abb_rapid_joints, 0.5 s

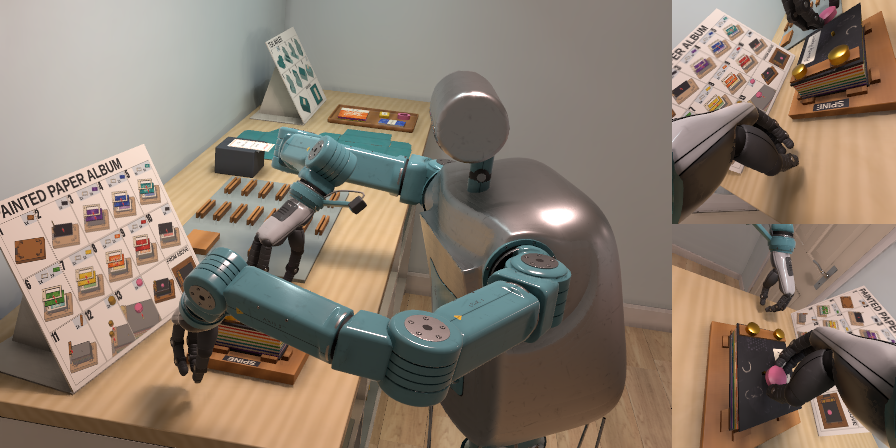R joints 112 20 -75 118 68 -91 70, 476 10 109, 0 0 -100, 90 44 0, 27, tips 15 25 124, 24 67 125, 7 67 125. L joints 106 46 -82 82 110 -67 -36, 614 197 48, 0 0 -100, -36 93 0, 10, tips 15 -34 125, 21 -59 125, 4 -59 125. Torso joints 155. Base. Camera 641 1315 717, -18 -92 -35, -98 16 9
T_ROB_R: MoveAbsJ [112.2,20.4,-75.0,118.4,68.0,-90.6,70.2], vmax, fine, tool0;
T_ROB_R: g_MoveTo 26.5;
T_ROB_R: Set_thumb [14.8,25.3,124.4];
T_ROB_R: Set_index [24.0,67.0,125.1];
T_ROB_R: Set_middle [6.7,66.6,125.4];
T_ROB_L: MoveAbsJ [106.1,46.0,-82.2,81.6,110.1,-66.8,-36.4], vmax, fine, tool0;
T_ROB_L: g_MoveTo 9.9;
T_ROB_L: Set_thumb [15.3,-34.5,124.7];
T_ROB_L: Set_index [21.0,-59.3,125.1];
T_ROB_L: Set_middle [3.6,-59.4,125.2];
Set_torso [155.5];
Set_base [0.0,0.0,0.0];

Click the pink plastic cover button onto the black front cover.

T_ROB_R: MoveAbsJ [112.8,17.9,-76.8,116.7,67.1,-89.5,71.6], vmax, fine, tool0;
T_ROB_R: g_MoveTo 11.6;
T_ROB_R: Set_thumb [15.4,40.5,120.9];
T_ROB_R: Set_index [22.9,59.9,123.4];
T_ROB_R: Set_middle [6.1,59.4,122.8];
T_ROB_L: MoveAbsJ [106.4,46.1,-82.1,81.8,110.1,-66.9,-36.3], vmax, fine, tool0;
T_ROB_L: g_MoveTo 10.0;
T_ROB_L: Set_thumb [15.3,-33.9,124.4];
T_ROB_L: Set_index [20.9,-59.4,125.0];
T_ROB_L: Set_middle [3.5,-59.6,125.3];
Set_torso [153.9];
